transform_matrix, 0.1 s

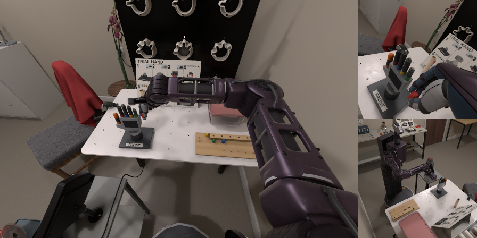R 543 26 233, -4 27 -96, 99 15 0, 10, tips 12 27 105, 20 48 106, 6 51 105, -8 35 49, -18 34 45. Base. Head -14 46. Camera 130 -21 613, 68 -16 -72, -24 -97 0
matrix: -0.142 0.989 -0.045 0.543 0.951 0.149 0.270 0.026 0.274 -0.004 -0.962 0.233; gripper: 0.010; thumb: 0.012 0.027 0.105; index: 0.020 0.048 0.106; middle: 0.006 0.051 0.105; ring: -0.008 0.035 0.049; little: -0.018 0.034 0.045
base: 0.000 0.000 0.000
head: -0.239 0.800

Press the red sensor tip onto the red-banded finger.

matrix: -0.143 0.989 -0.040 0.571 0.951 0.148 0.272 0.069 0.275 0.001 -0.961 0.259; gripper: 0.000; thumb: 0.013 0.037 0.102; index: 0.019 0.043 0.104; middle: 0.005 0.047 0.103; ring: -0.008 0.035 0.048
